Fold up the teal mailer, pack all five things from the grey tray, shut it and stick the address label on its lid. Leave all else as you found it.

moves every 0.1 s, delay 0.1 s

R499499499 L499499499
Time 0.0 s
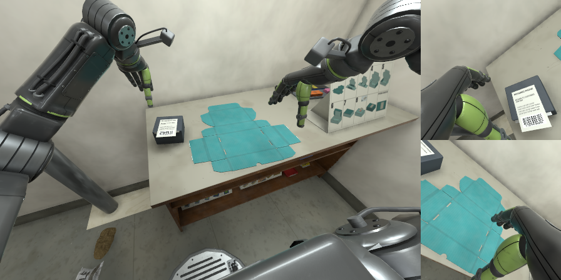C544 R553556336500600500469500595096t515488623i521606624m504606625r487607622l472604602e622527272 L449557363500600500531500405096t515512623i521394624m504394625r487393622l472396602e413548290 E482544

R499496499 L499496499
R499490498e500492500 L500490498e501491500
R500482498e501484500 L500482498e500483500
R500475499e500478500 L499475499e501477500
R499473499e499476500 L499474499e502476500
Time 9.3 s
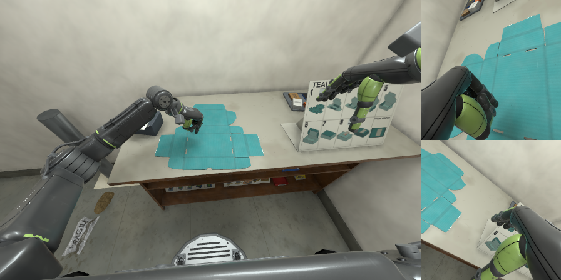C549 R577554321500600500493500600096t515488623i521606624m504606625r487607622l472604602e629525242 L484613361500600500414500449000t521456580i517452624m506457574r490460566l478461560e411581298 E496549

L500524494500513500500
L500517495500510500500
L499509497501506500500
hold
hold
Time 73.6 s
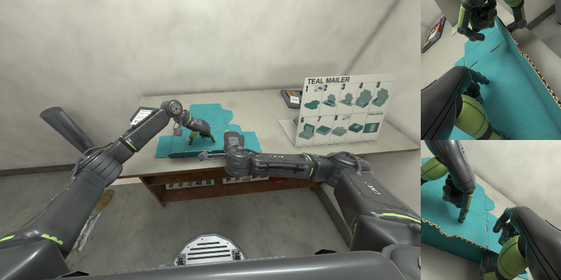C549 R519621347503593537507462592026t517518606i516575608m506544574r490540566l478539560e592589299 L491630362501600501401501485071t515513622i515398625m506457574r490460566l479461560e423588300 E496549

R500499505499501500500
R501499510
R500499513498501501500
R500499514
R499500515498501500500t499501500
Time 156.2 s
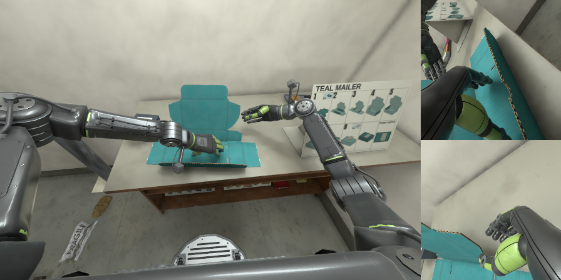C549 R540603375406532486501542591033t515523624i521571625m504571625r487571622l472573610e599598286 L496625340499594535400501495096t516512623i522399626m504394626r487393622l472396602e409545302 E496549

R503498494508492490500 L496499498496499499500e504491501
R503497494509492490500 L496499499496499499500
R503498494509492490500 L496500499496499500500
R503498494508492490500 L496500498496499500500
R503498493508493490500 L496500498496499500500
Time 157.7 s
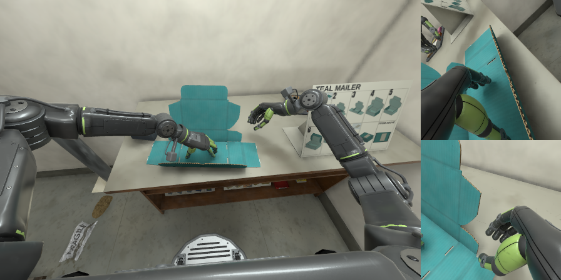C549 R547605364449584481471504596033t515523624i521571625m504571625r487571622l472573610e607590284 L490626339499599512401500489096t515512623i521398625m504394626r487393622l472396602e406546301 E496549

R502502490509492490500 L495500499496499500500
R501502490509492491500 L495499499496499500500
R500502489508493491500 L495499499496499499500
R500503489508493490500 L495499500496499499500
R501504489508492490500 L494500499496499500500
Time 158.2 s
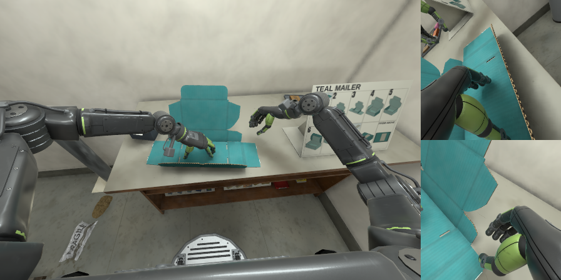C549 R549607360467594489458496591033t515523624i521571625m504571625r487571622l472573610e610589281 L488627339499600504401500487096t515512623i521398625m504394626r487393622l472396602e404549300 E496549

R501503489508492490500 L495501496497499500500
R501503488508492490500 L495502493
R501503488508492490500 L496502490
R501503489508493491500 L495502489e497497498
R501502492507494492500 L496502492
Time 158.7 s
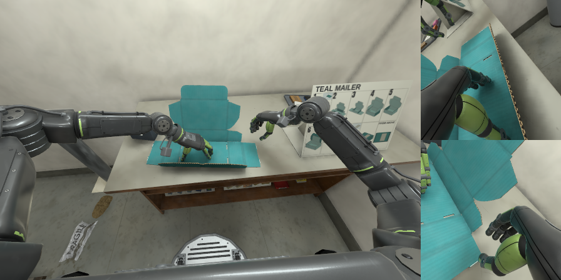C549 R551610355487599501444492582033t515523624i521571625m504571625r487571622l472573610e614588277 L485628336499600499401499486096t515512623i521398625m504394626r487393622l472396602e403550299 E496549

R501501494504496495500 L497501494
R500500497502498497500
hold
L500499499
hold
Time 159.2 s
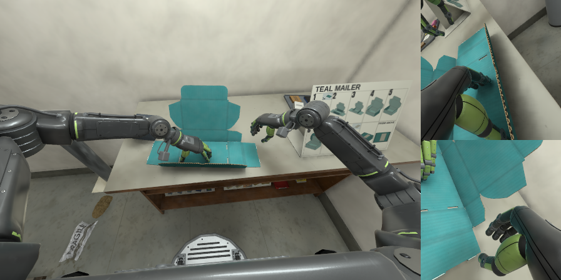C549 R552611353495600508438491578033t515523624i521571625m504571625r487571622l472573610e616587275 L484629334499600500401499486096t515512623i521398625m504394626r487393622l472396602e401550298 E496549

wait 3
R500498498
hold
hold
R499499499
hold
Rt500499501i500502501
Rt500492502i499511502m500492496r500495498l500499499
Rt500480502i497523501m501476477r501478485l503486495
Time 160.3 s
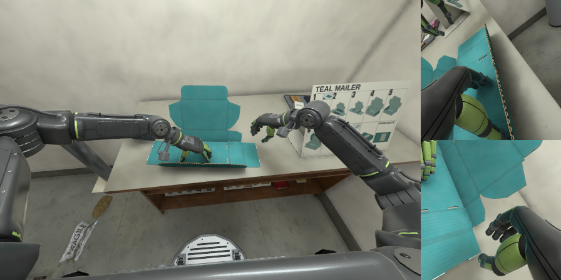C549 R552611352495600507438491578034t515522625i521572626m504570625r487571622l472573610e616587275 L484629334499600500401499486096t515512623i521398625m504394626r487393622l472396602e401550298 E496549

Rt500471499i495529498m502476462r502469464l506471481
Rt500474497i495523496m501485462r503476456l506469463
Ri498512497m501495477r501491465l502482459
Ri499503499r501500481l501495475
Rm500499494r500502493l500500490
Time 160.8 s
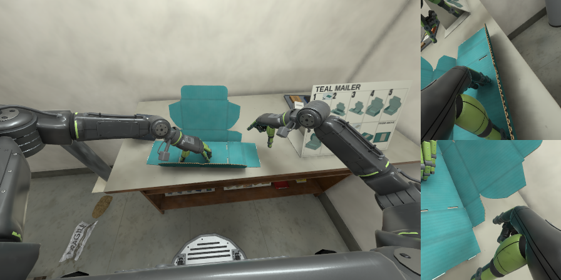C549 R552611352495600507438491578070t515489623i516604624m506543580r490539572l478538567e616587275 L484629334499600500401499486096t515512623i521398625m504394626r487393622l472396602e401550298 E496549

Rm500500495r500500498
Rr500500498l501500498
Rl501500498 B499500500
B497500500
Rl500500499 B495500500
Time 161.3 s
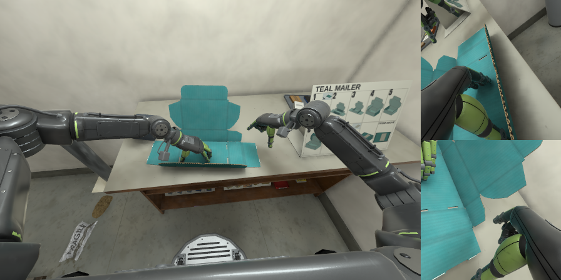C549 R552611352495600507438491578071t515488623i515605624m506543574r490540566l479538561e616587275 L484629334499600499401499486096t515512623i521398625m504394626r487393622l472396602e401549298 E496549

B494500500
Rl500501499 B493500500
B491500500
B490500500
B490500500
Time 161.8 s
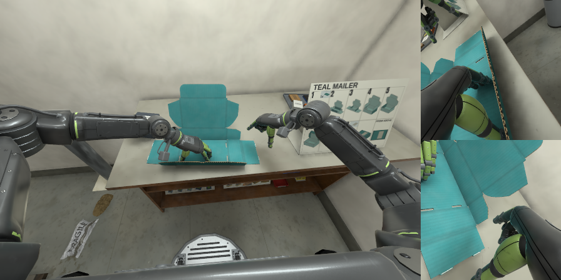C549 R552611352495600507438491578071t515488623i515605624m506543574r490540566l479539560e616587275 L484629334499600500401499486096t514512623i521398625m504394626r487393622l472396602e401549298 E496549

B490500500
Lt501501500 B490500500
B490500500
B490500500
Lt502500500 B491500500
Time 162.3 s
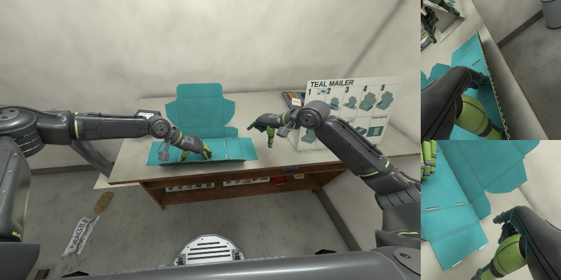C549 R552611352495600507438491578071t515488623i515605624m506543574r490540566l479539560e616587276 L484629334499600500401499486096t514513623i521398625m504394626r487393622l472396602e401550299 E496549

B492500500
Lt501500500 B493500500
B494500500
Lt499500500 B495500500
Li500495498 B497500500
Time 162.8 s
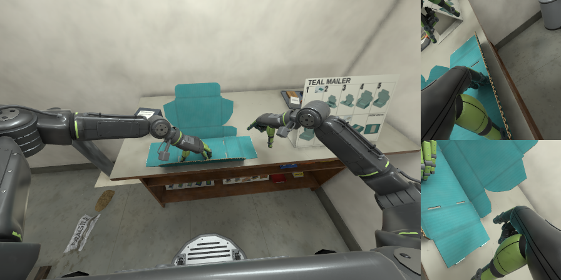C549 R552611353495600507438491578071t515488623i515605624m506543574r490540566l479539560e616587275 L484629334499600500401499486096t516513623i521398625m504394626r487393622l472396602e401550298 E496549

Li500494498
B499500500
Li501497499 B498500500
B497500500
L499498498500500500500 B495500500
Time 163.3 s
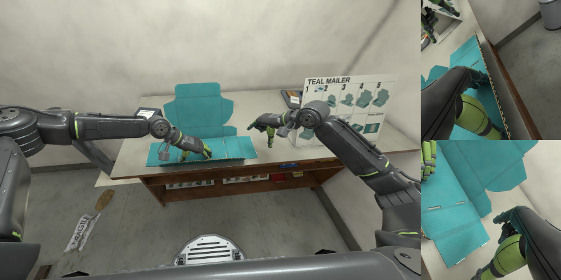C549 R552611352495600507438491578071t515488623i515605624m506543574r490540566l479539560e616587275 L484629334499600499401499486096t515513623i521393624m504394626r487393622l472396602e401550298 E496549

Li500501500 B493500500
B492500500
B492500500
B491500500
B490500500
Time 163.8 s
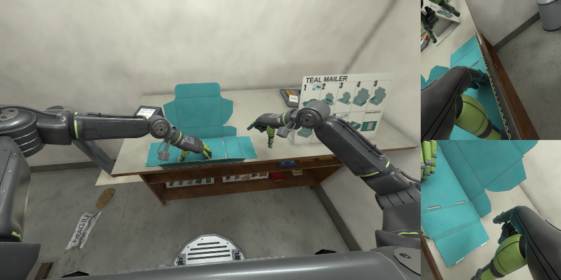C549 R552611352495600507438491578071t515488623i515605624m506543574r490540566l479539560e616587276 L484628334499600499401499486096t515512623i521395624m504394626r487393622l472396602e401549299 E496549

B490500500
B490500500
B490500500
L500500499 B490500500
B491500500
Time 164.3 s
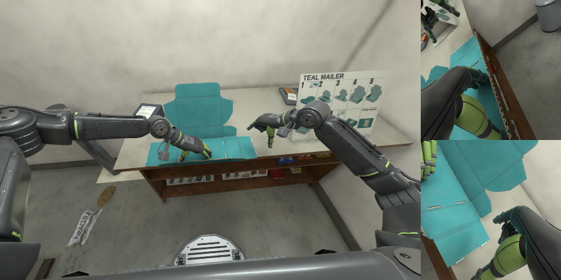C549 R552611352495600507438491578071t515488623i515605624m506543574r490540566l479539560e616587276 L484629334499600499401499486096t515513623i521394624m504394626r487393622l472396602e401550299 E496549

B493500500
B494500500
B495500500
B496500500
hold
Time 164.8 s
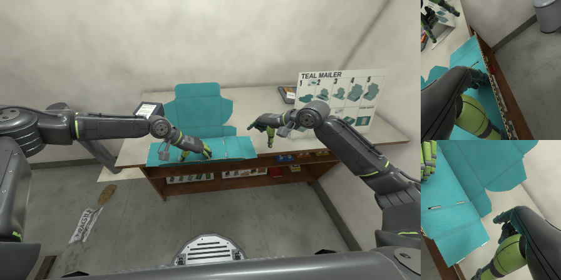C549 R552611353495600507438491578071t515488623i515605624m506543574r490540566l479539560e616587275 L484629334499600499401499486096t515513623i521394624m504394626r487393622l472396602e401550298 E496549

B499500500
B498500500
Li500502500 B497500500
Li500503501
Li500504501
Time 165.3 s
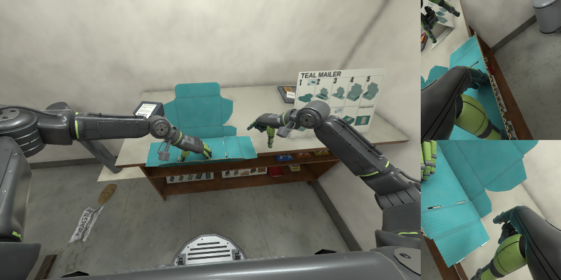C549 R552611352495600507438491578071t515488623i515605624m506543574r490540566l479539560e616587275 L484629334499600499401499486096t515513623i521396624m504394626r487393622l472396602e401550298 E496549

Li500501501
Li500498500
Li500497499
hold
hold
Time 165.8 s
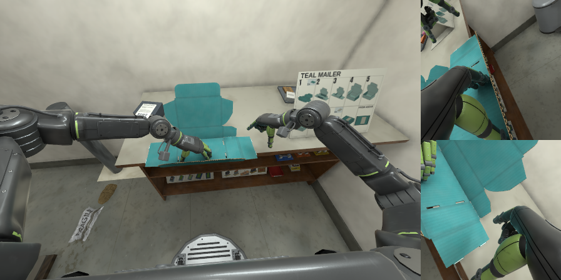C549 R552611352495600507438491578071t515488623i515605624m506543574r490540566l479539560e616587275 L484629334499600499401499486096t515513623i521396625m504394626r487393622l472396602e401550298 E496549

hold
hold
R499501504500499500500 L498499502
R498504510 L497499505
R497506515499498499500 L496499507
R496507518499497499500 L496498509500501499500
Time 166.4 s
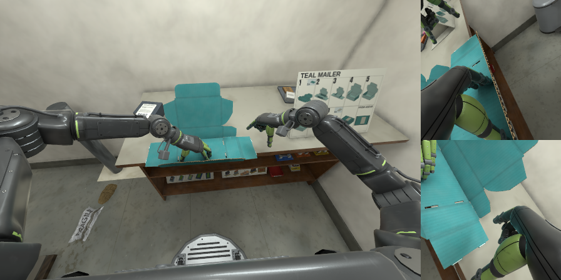C549 R552612355495600507437491577071t515488623i515605624m506543574r490540566l479539560e614588277 L484629335499600499401499486096t515513623i521399626m504394626r487393622l472396602e401550298 E496549

R496508520499497499500 L496498510
R496508519499497499500 L497498510
R496507519499497499500 L497498510501501500500
R496507520499497499500 L497498509
R496507521500497499500 L497498509
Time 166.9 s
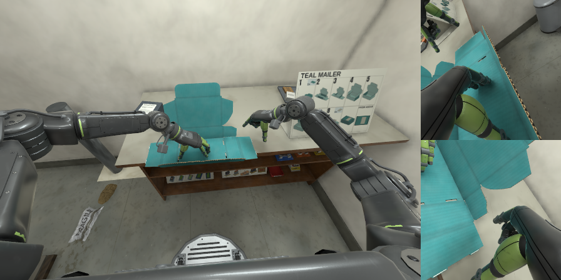C549 R550617365496600504433495574071t515488623i515605624m506543574r490540566l479539560e607590285 L482628341500600499401500488096t515513623i521399626m504394626r487393622l472396602e402553298 E496549

R494508519500497499500 L498498509
R491510513 L498500509
R487511506 L498501508
R484509500 L499501508
R482507496500500500500 L499501508
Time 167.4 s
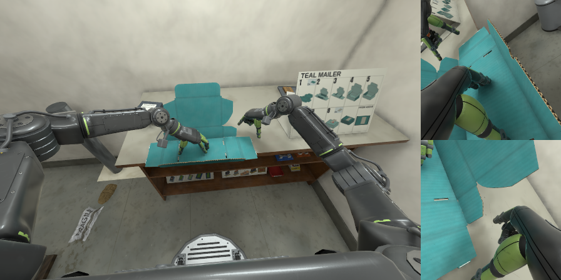C549 R546623374497600503430496571071t515488623i515605624m506543574r490540566l479539560e599591291 L481629346500600500401500488096t515513623i521399626m504394626r487393622l472396602e404555299 E496549

R483504496 L499501507
R487501496 L499500505e505501503
R493499497 L499500502
hold
hold
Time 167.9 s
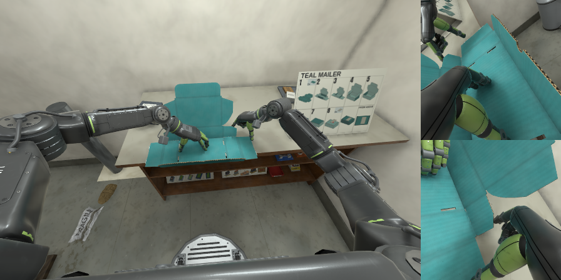C549 R539625373497600503430496571071t515488623i515605624m506543574r490540566l479539560e596593292 L481629350500600500401500488096t515513623i521399626m504394625r487393622l472396602e406556300 E496549

hold
L500502499m499500500
L500504499
L499506499
L499506499
L499507499
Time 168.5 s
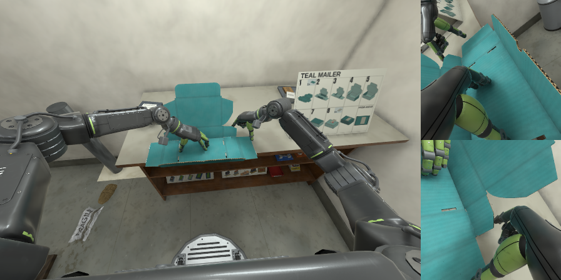C549 R539625373497600503430496571071t515488623i515605624m506543574r490540566l479539560e596593293 L481630350501600501401502488096t515513623i521399626m505394625r487393622l472396602e406557301 E496549

hold
L499507499i501495498
Lt500499500i501494498
Li501493497m498499501
Li500495498
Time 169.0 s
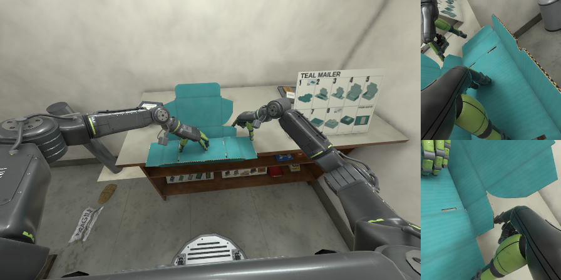C549 R539625373497600503430496571071t515488623i515605624m506543574r490540566l479539560e596593293 L481630351502600501401502488096t515513623i521397625m505394625r487393622l472396602e405558301 E496549

Li500498499m497499501
Lt500498501
L499508498m497499502
hold
R500499499
R500500495 Li500496499m497499501
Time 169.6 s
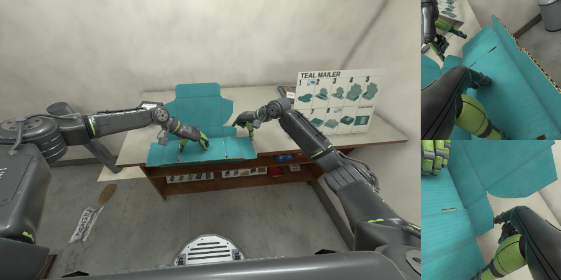C549 R539625373497600503430496571071t515488623i515605624m506543574r490540566l479539560e596593293 L481630351503600501401503488096t515513623i521398625m505394625r487393622l472396602e405558301 E496549

R500501491
R501500487 Lt500498501
R501499484 L499508499499500503500
R501499483
R501498484501500501500 Lm496498501
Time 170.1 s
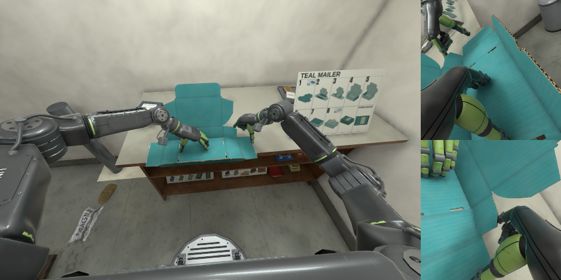C549 R539625368497600503430496571072t515488623i515606624m506543574r490540566l479539560e599594290 L481630351503600501401503489096t515512623i521394624m504394625r487393622l472396602e405558301 E496549

R500496485i501500500
R498496485
R497496486501499501500
R495496486
R492496487
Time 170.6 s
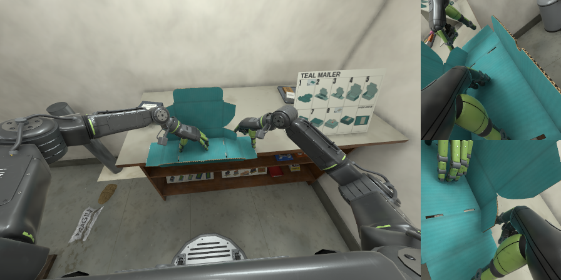C549 R539624360496600505430494571071t515488623i515604624m506543574r490540566l479539560e604595285 L481630351503600501401503489096t515512623i521394624m504394626r487393622l472396602e405558301 E496549

R490496488501500501500 Lt501498501m497498500
R489496489
R489496490501500501500i500504499
R487497492500502501500
R485497493500504500500i501504499
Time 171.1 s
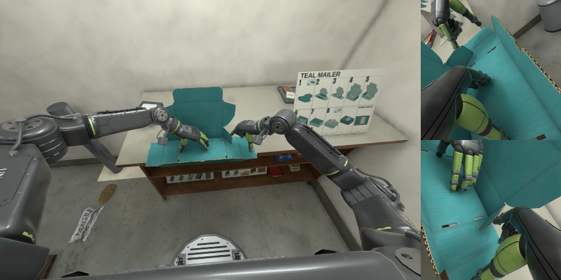C549 R533622354494600507430491571071t515488623i515604624m506543574r490540566l479539560e605596283 L481630351503600501401503489096t515512623i521394624m504394625r487393622l472396602e405558301 E496549

R484498494500504500500 Lm497497500
R484498495500504500500
R484499497500505500500i501501500
R485500498500506500500 Lm497498501
R488500499500505500500
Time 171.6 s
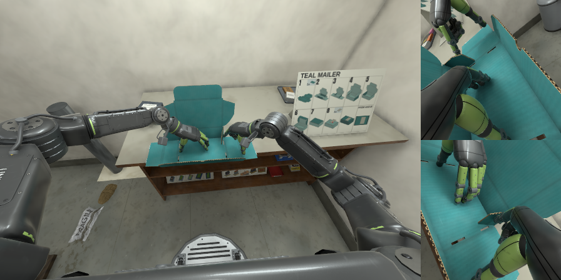C549 R525621351495600507436491577072t515488623i515606624m506543574r490540566l479539560e600599285 L481630351502600501401502489096t515512623i521394624m504393625r487393622l472396602e405558301 E496549

R493500499500503500500
Ri501500500 Lm497499501
hold
Lt500499500
R500499500
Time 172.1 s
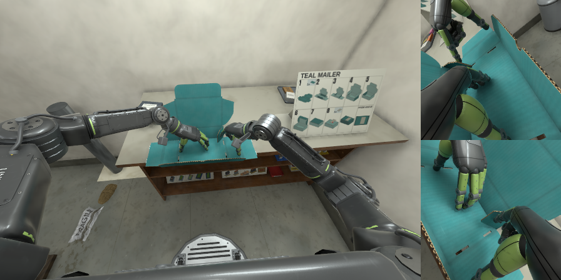C549 R522621351495600507440491580072t515488623i516606623m506543574r490540566l479539560e597601286 L481630351502600501401503489096t515512623i521394624m504393625r487393622l472396602e405558301 E496549

hold
Ri499500500
R499500500
R497500500500501500500 Lt500498501m497500501
R495500500500502500500 Lt500497501m498500501
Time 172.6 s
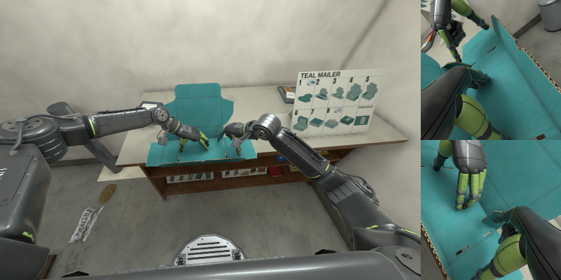C549 R522621351495600507440491580072t515488623i515606623m506543574r490540566l479539560e597601286 L481630351503600501401503489096t515513623i521394624m504393625r487393622l472396602e405558301 E496549

R494500500500502500500i501500500
R493500500500502500500 Lt500497501
R493500501500502500500 Lt500497501
R495500501500502500500 Lt500496501
R495501501500502500500
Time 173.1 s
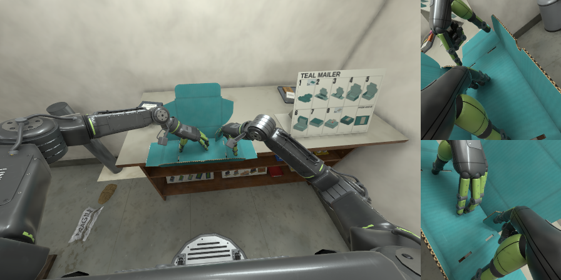C549 R518621351495600507443491582071t515488623i515605624m506543574r490540566l479539560e594602288 L481630351503600501401503489096t515512623i521394624m504393625r487393622l472396602e405558301 E496549

R495501501500502500500
R495501502500502500500
R495501502500502500500 Lt500496501
R495501501500503500500 Lm498501501
R496501501 Lt500495501
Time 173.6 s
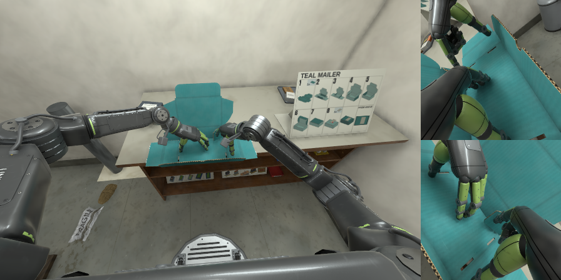C549 R516622352496600508447491584071t515488623i515605624m506543574r490540566l479539560e591603289 L481630351503600501401503489096t515512623i521394624m504393625r487393622l472396602e405558301 E496549

R498500501500501500500i500499500
Lt501495501
Ri500498500 Lt501495501
Ri500498500 Lm498502502
Ri500498501 Lt500497500
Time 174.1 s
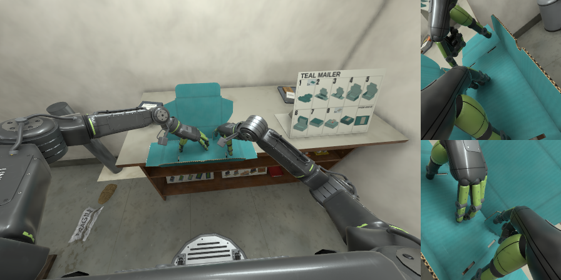C549 R515622353496600508449491585070t515488623i515603624m506543574r490540566l479539560e589604290 L481630351503600501401503489096t515511623i521394624m504393625r487393622l472396602e406558301 E496549

Ri500497501
R501501500i500496501 Lt500498500m498502501
R502501500 Lm498502501
Ri500498501 Lt500497501
Ri500498501 Lm498502501
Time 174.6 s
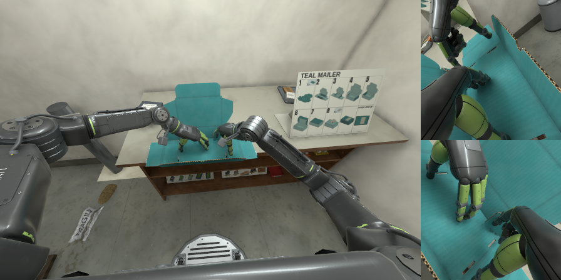C549 R515623353496600508449491585067t515488623i515598625m506543574r490540566l479539560e589604289 L481630351503600501401503489096t515510622i521394624m504393625r487393622l472396602e406558301 E496549

hold
Ri501499500
hold
R500500500i500501500 Lt500497501
Ri500502500
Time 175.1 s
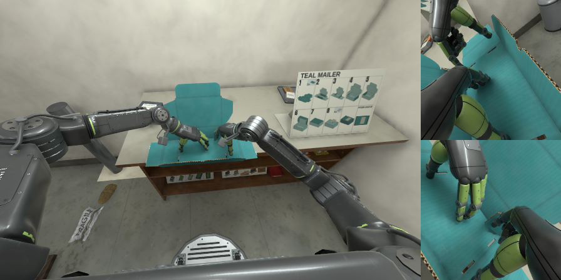C549 R515623353496600508449491585066t515488623i516595626m506543574r490540566l479539560e589604289 L481630351502600501401503489096t515510623i521394624m504393625r487393622l472396602e405558301 E496549

Lt500498500
Ri500502499
Ri500502499
Ri500503499 Lt500497501m498502501
hold
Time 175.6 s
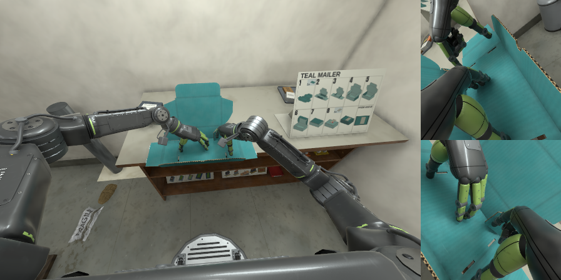C549 R515623353496600508449491585067t515488623i516597626m506543574r490540566l479539560e589604289 L481630351503600501401503489096t515510623i521394624m504393625r487393622l472396602e406558301 E496549

hold
Ri500501500
hold
Ri500499500 Lt500498500
hold
